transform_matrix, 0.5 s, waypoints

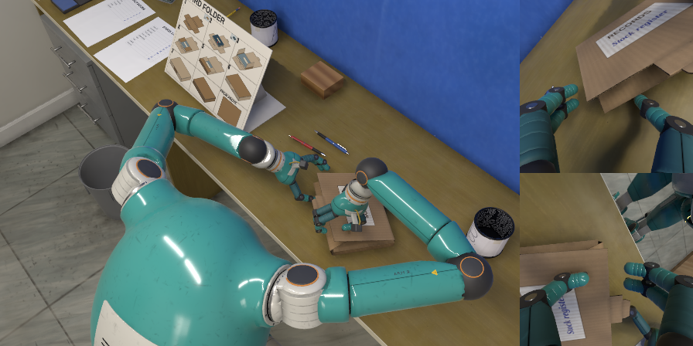R 361 -136 77, -25 23 -94, -69 64 34, 44, tips 0 -31 130, 12 30 131, -12 30 131. L 476 -9 45, 46 -56 -69, -89 -30 -35, 80, tips 0 49 145, 12 -48 147, -12 -48 147. Base. Camera -272 -508 1302, 43 42 -80, 62 -78 -7
right matrix: -0.684 -0.686 -0.248 0.361 -0.729 0.643 0.233 -0.136 -0.001 0.340 -0.940 0.077; gripper: 0.044; thumb: 0.000 -0.031 0.130; index: 0.012 0.030 0.131; middle: -0.012 0.030 0.131
left matrix: 0.012 -0.888 0.460 0.476 -0.769 -0.302 -0.564 -0.009 0.640 -0.346 -0.686 0.045; gripper: 0.080; thumb: 0.000 0.049 0.145; index: 0.012 -0.048 0.147; middle: -0.012 -0.048 0.147
base: 0.000 0.000 0.000

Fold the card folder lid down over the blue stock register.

right matrix: -0.684 -0.685 -0.251 0.358 -0.730 0.642 0.234 -0.132 0.001 0.343 -0.939 0.065
left matrix: 0.015 -0.887 0.462 0.477 -0.767 -0.306 -0.564 -0.009 0.641 -0.346 -0.685 0.045; gripper: 0.079; thumb: 0.000 0.049 0.146; index: 0.012 -0.049 0.147
base: 0.000 0.000 0.001
